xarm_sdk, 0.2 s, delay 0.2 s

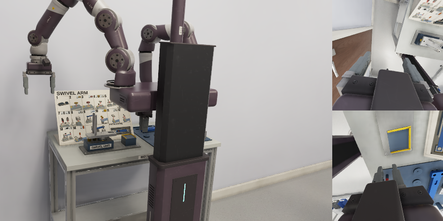R 252 -32 95, 0 1 -100, 100 0 0, 27. L 268 475 312, 0 0 -100, 0 -100 0, 94. Base. Camera -1060 650 551, 83 -52 -23, -51 -86 7
right.set_servo_cartesian([252.4, -32.5, 95.4, -179.9, -0.3, 89.7])
right.set_gripper_position(243)
left.set_servo_cartesian([267.8, 474.7, 312.4, -179.7, 0.1, 0.0])
left.set_gripper_position(850)
base.move(0.0, 0.0, 0.0)

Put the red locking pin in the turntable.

right.set_servo_cartesian([234.5, -108.0, 74.0, -180.0, 0.1, 89.7])
left.set_servo_cartesian([268.2, 474.5, 312.2, -179.7, 0.1, 0.0])
base.move(0.1, 0.0, 0.0)
